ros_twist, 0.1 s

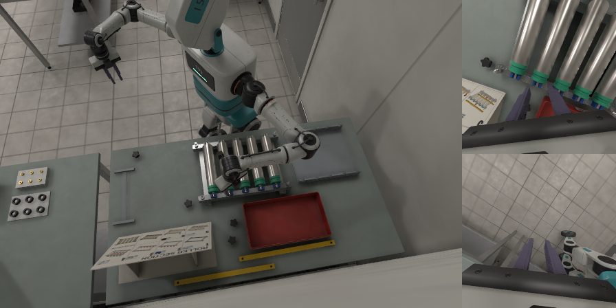R 419 -390 1018, -1 0 -100, -99 11 1, 30. L 338 438 973, 1 -1 -100, -100 3 -1, 45. Base. Camera 579 741 2127, -27 -34 -90, -77 64 -1

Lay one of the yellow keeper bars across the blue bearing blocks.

right_twist: {linear: {x: 0.000, y: 0.000, z: 0.000}, angular: {x: 0.00, y: 0.00, z: 0.00}}
right_gripper: {position: 0.030}
left_twist: {linear: {x: -0.001, y: 0.263, z: 0.011}, angular: {x: 0.00, y: -0.05, z: 0.89}}
left_gripper: {position: 0.041}
cmd_vel: {linear: {x: 0.000, y: 0.000}, angular: {z: 0.00}}
